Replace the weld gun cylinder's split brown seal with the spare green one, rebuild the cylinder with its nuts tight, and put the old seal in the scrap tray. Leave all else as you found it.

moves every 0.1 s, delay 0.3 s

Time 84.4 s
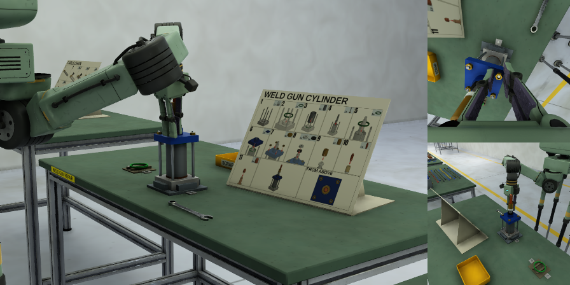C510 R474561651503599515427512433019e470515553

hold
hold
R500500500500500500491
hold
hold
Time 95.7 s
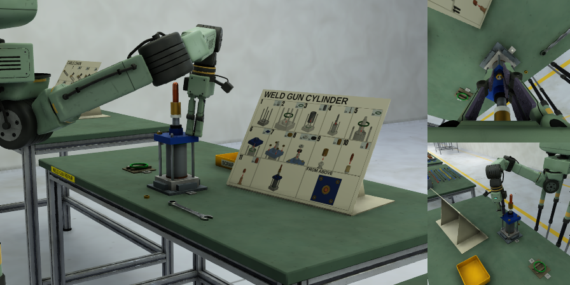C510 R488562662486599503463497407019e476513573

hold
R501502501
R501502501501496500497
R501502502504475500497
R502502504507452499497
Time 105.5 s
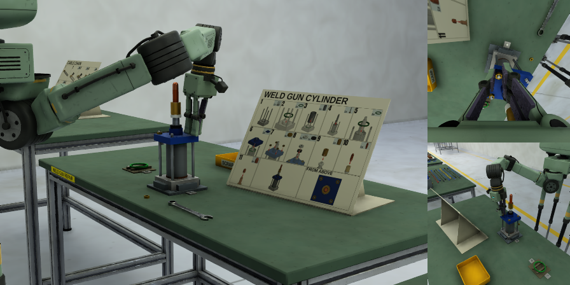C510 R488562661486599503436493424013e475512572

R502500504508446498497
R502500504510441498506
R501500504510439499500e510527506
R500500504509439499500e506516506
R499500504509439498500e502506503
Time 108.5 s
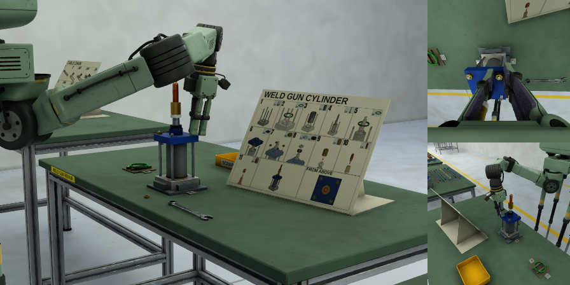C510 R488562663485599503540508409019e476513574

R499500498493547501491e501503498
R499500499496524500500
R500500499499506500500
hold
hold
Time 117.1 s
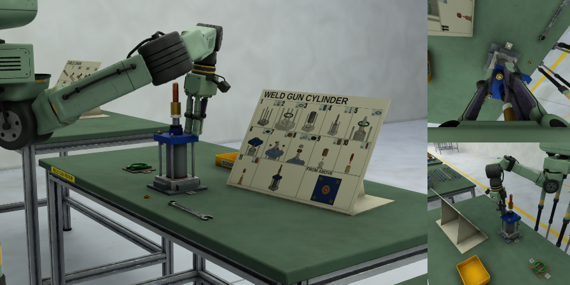C510 R488562661486599503440493420019e475512573

R500500500500499500491
hold
hold
hold
hold
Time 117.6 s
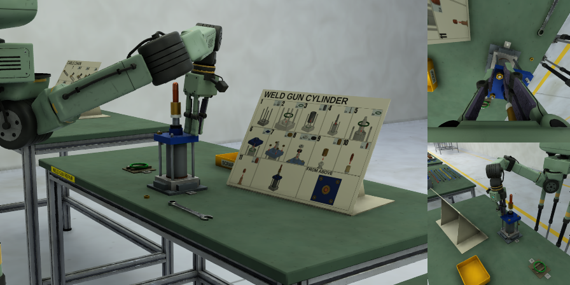C510 R488562661486599502436493424018e475512573

hold
R501500502503487500497
R502500503506464499497
R502499504508446499506
R501499504509440498500
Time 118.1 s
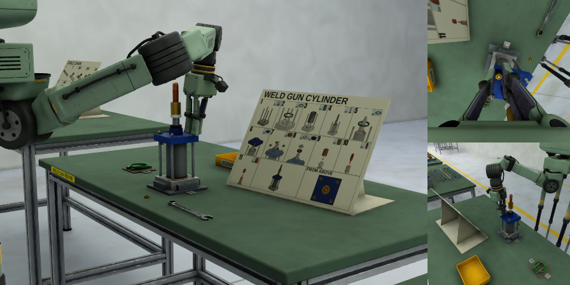C510 R488562661486599502437492423013e475512573

R501500504510438498500
R500500504510439499500e504511503
R499500504510438499500e503509503
R498500503510439499500e500500501
R498499503509440499500
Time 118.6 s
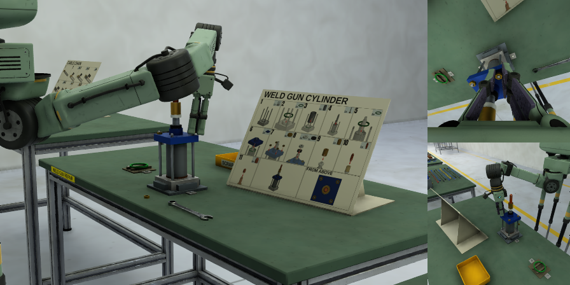C510 R488562662486599502530506405013e479521575

R497499502509439498500e500499501
R497499501510439499500e501503500
R497500500510439499500e499498498
R498500499509439499500e500500499
R498500499509438498500e499497498
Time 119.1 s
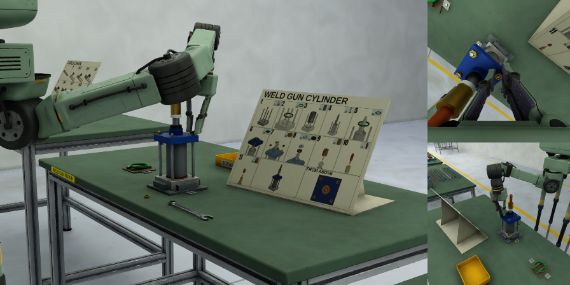C510 R487561664486599502598514486013e480523576

R499500499507452499510
R500500500504476499506
R501500500501494500500
hold
R500500500498513500500
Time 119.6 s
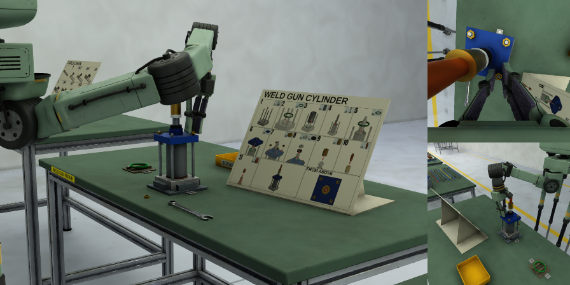C510 R486561663485599503566508575016e480523575

R501501501495537501500
R502500502492554502500
R503500501491561502500
R503500501491561501500
R503500500491560501500e494486499
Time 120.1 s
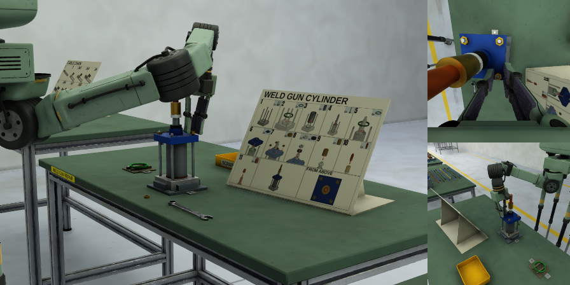C510 R486561663485599503586511550019e479521575

R503500499491562501500e496492499
R503501498492562502500e499499498
R503500498491562502500e500501497
R502500498491561501500e500500498
R501501497491561501500e501502498
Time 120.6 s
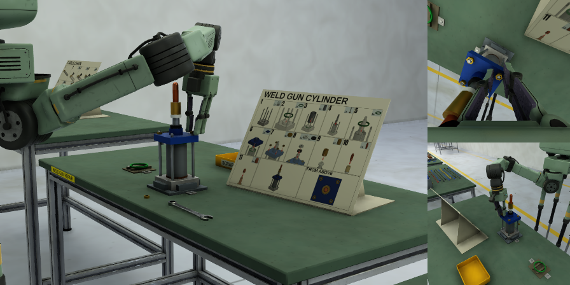C510 R488561664486599502582513444019e476513575

R500501497491561501500e500501497
R500500497491562502500e499499497
R499500497491562502500e499500497
R499500497493547501491e500502497
R500500499497523501500
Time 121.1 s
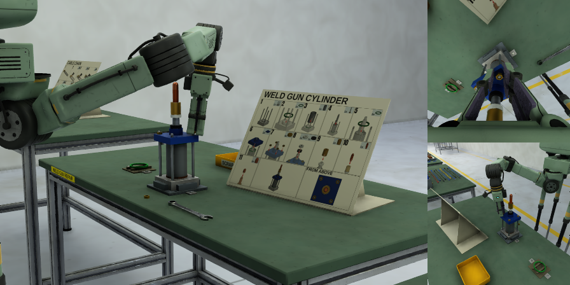C510 R488562662486599503484500401019e476513574

R500500500499506500500
hold
hold
hold
R501500502502486500497
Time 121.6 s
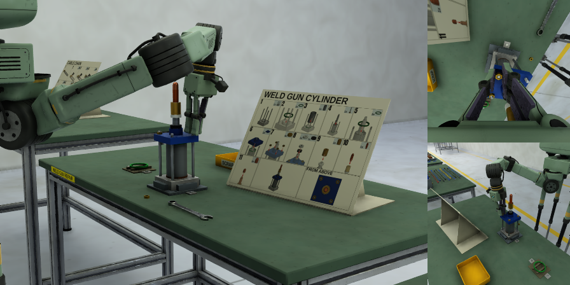C510 R488562661486599502435492424013e476513572

R502500503506463499497
R501500504509446499497
R501500504510439498497
R500500505509437498497
R499500504509439498497e504509505
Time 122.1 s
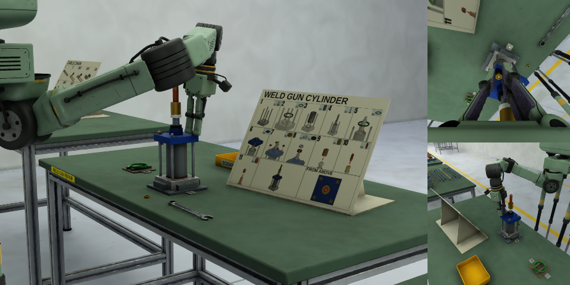C510 R488562661486599502464497407013e477516573

R499500504510439499506e502504503
R498500503510438499500e500500501
R498500503509439499500e501503503
R497500502509439498500e500500501
R497500501509439499500e501503501
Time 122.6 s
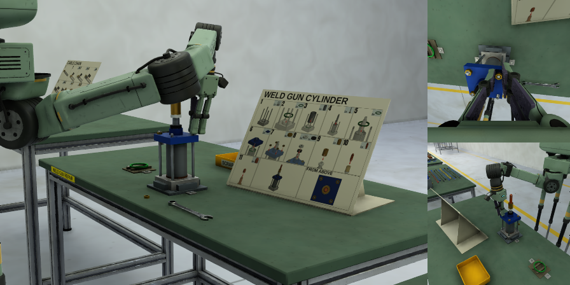C510 R488561663486599502568512428013e480523576

R497500500510438499500e500500498
R498500499509439499500e499497497
R498500499509440499500e499498498
R499500499507452499500
R500500500504476499500
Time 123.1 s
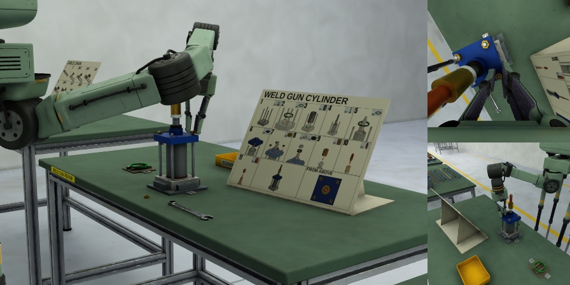C510 R486561664486599503594513531013e480523576

R501500500
hold
hold
R501500500500500500510
R501500501500500500506
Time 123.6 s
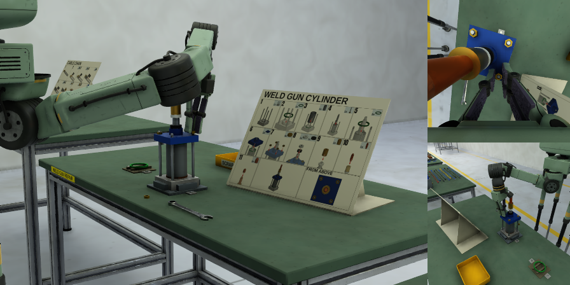C510 R486561663485599503564507576013e480524575

hold
hold
R501500500498514500500
R502500501494537501500
R502500501492554501500
R502500501491561501500
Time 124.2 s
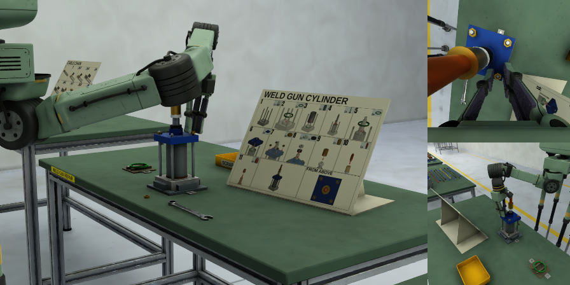C510 R486561663485599503564507577019e480524576

R503500500492561501500
R504500500492561502500e494486498
R503500499492560502500e497492499
R503501498491561502500e500500499
R502501498491562501500e499499498
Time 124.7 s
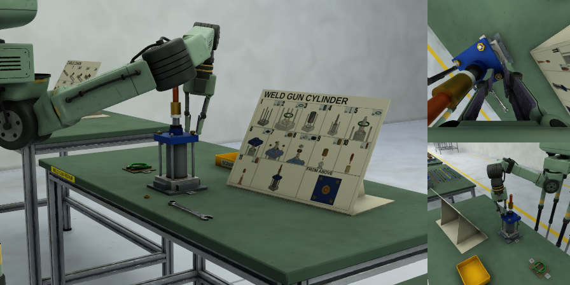C510 R487561664486599502599514495019e477514575

R502501498491560501500e499500498
R501500497491560501500e501503498
R501500497491561502500e500500497
R500500497491561502500e500500497
R499500497491561502500e499499497
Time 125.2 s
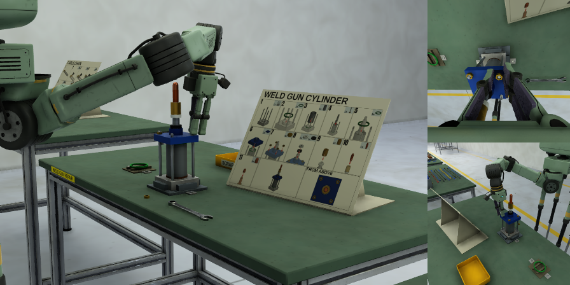C510 R488561663486599503539508408019e476513574

R499500498493549501491e501504497
R500500499496524500500
R500500499499506500500
hold
R501500501
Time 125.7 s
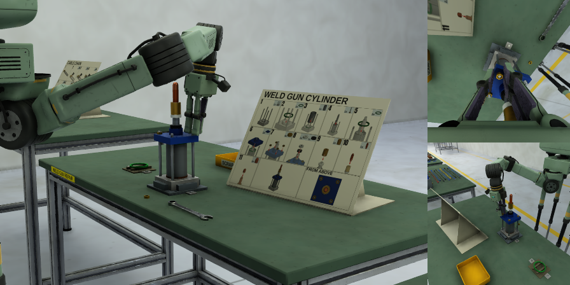C510 R488561661486599503440494420019e476513573

R501500501500500500500
R501500502502487500497
R502500503506463499497
R502500504509445498506
R501500504510439498500
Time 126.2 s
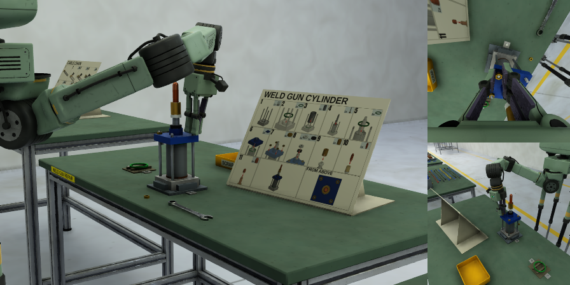C510 R488561661485599502436492423013e476514573

R500500504509438498500e506516506
R500500504509439499500e503508505
R499500504510438499500e501502503
R498500503510438499500e501502501
R498500503510439498500e501502502
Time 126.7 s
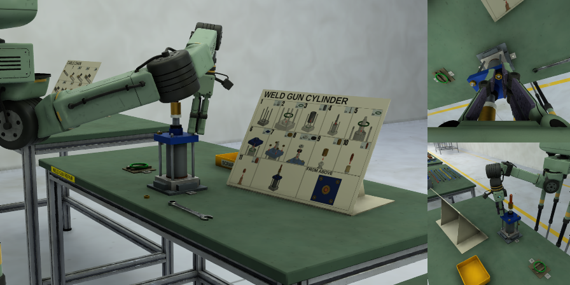C510 R488561662486599502530506405013e479522575

R497500502509439498500e501503501
R497500501509439499500e499497499
R497500500509439499500e500500499
R498500499509440499500e499499498
R498500499509439499500e500502498
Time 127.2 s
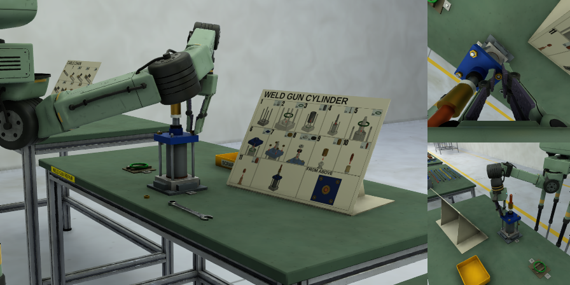C510 R487561664486599502598514487013e480523576

R499500499507452499510
R500500499504475499506
hold
R500500500
R500500501498514500500
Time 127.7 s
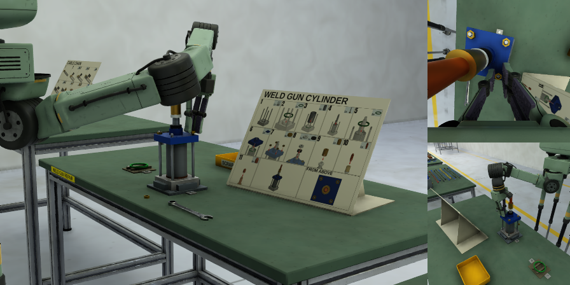C510 R486561663486599503566508575017e480523576

R502500502494537501500
R502500501492554502500
R503500501492560502500
R503500500491561501500
R503500500491560501500e493483499
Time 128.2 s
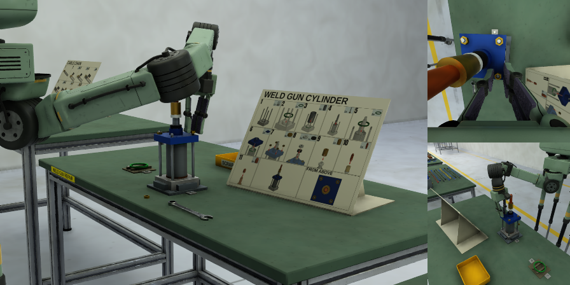C510 R486561664486599502586511550019e479522576

R503500499491562501500e496491498
R503501498492562502500e500500498
R503501498492561502500e499498497
R502500498491561501500e500501498
R501500497491561501500e499499498
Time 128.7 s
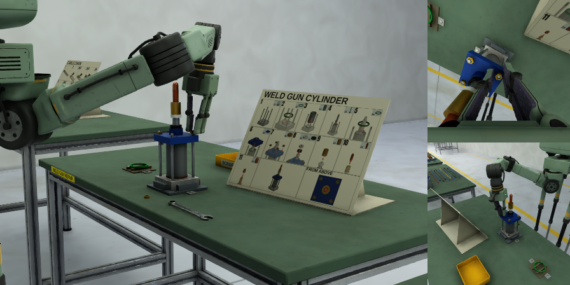C510 R488561663486599502582513444019e476513575

R500500497491562502500e499500497
R500500497491561502500e499499497
R499500497491560501500e499499497
R499500497493548501500e500500497
R500500499497524501500
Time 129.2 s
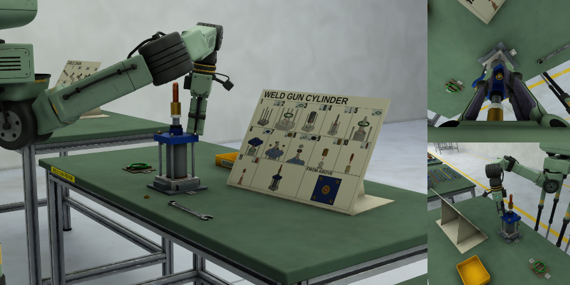C510 R488561662485599503485501401019e476513574

R500500500
hold
hold
R500500500500500500491
hold
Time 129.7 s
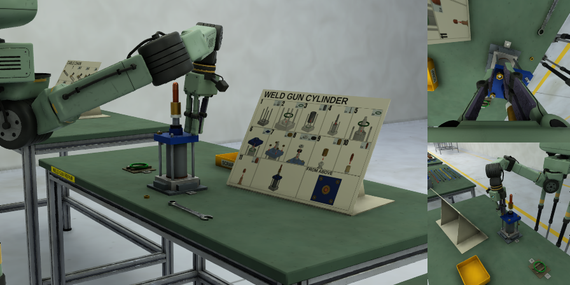C510 R488561661485599503435493424019e475513572

hold
hold
hold
hold
R501500502502486499497
R502500503505463499497
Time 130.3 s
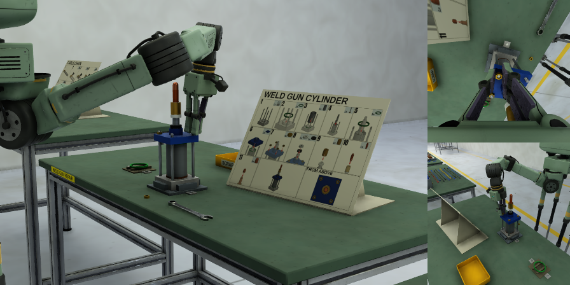C510 R488561661485599503435493424013e475512572

R502500504508446499497
R501500504510440498497
R500500504510438498497
R500500504510438498497e504511504
R499500504509439499506e503509504
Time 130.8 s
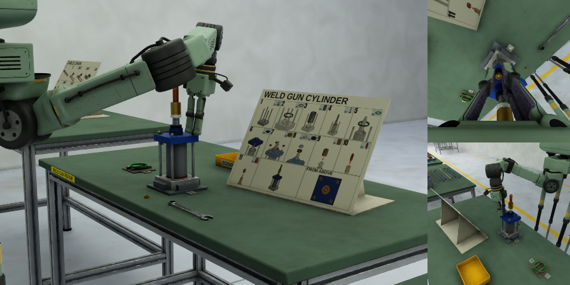C510 R488561662485599502475498403013e477517574

R498500503509439499500e500500502
R498500503510438499500e500500501
R497499502510439499500e499498499
R497499501510439499500e501502500
R497500500509438498500e500500499
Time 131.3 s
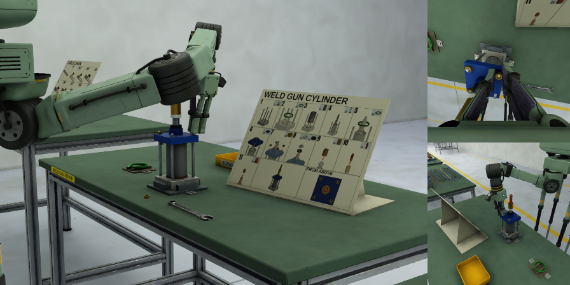C510 R488561663485599502576512436013e480523576

R498500499509439498500e501503500
R498500499509439499500e500501499
R499500499507453499510
R500500500504477499506
R501500500501493500500
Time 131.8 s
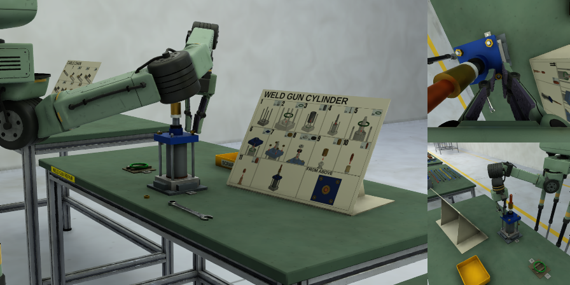C510 R486561663486599502590512542013e480523576

hold
R500500500498511500500
R501501501496529501500
R501501501494542501500
R502500501493547501500e493480498
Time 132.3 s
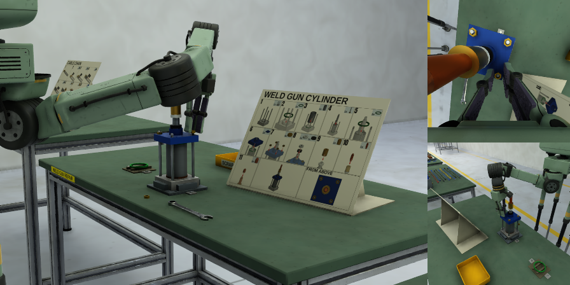C510 R486561663485599503564507576019e480524576

R502500501493548501500
R503500501494547501500
R502500500495537501491
R501499500497519501500
R500500500499505500500
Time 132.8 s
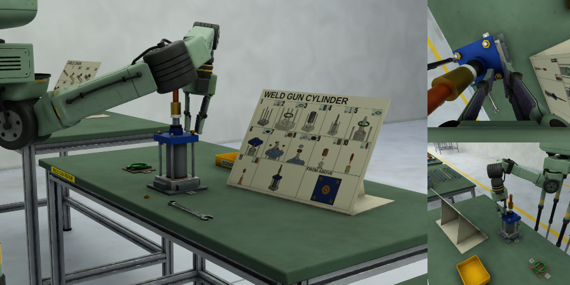C510 R487561664486599502598514516019e477516575

hold
hold
hold
R500500500502492500496
R499500500504478500500
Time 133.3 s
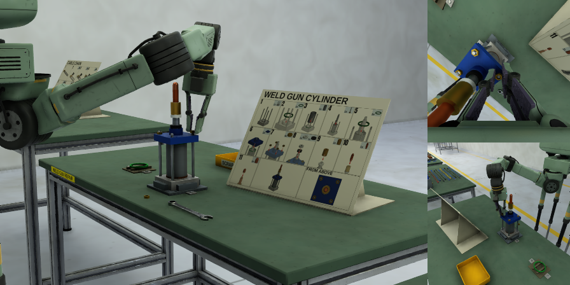C510 R487561664486599502597514482013e476512575

R499500500505467499500
R499499499505463499500
R499498499504471499500
R500498500502486500500
hold
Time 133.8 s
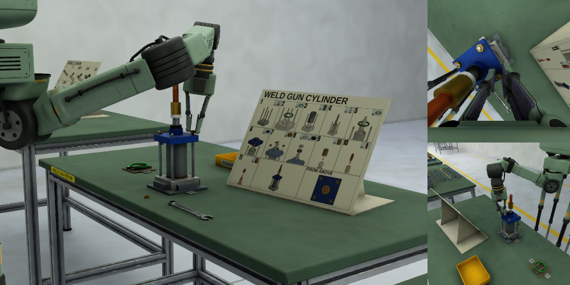C510 R487561664486599503599514509013e477516575

hold
R500500500
hold
hold
R501494499
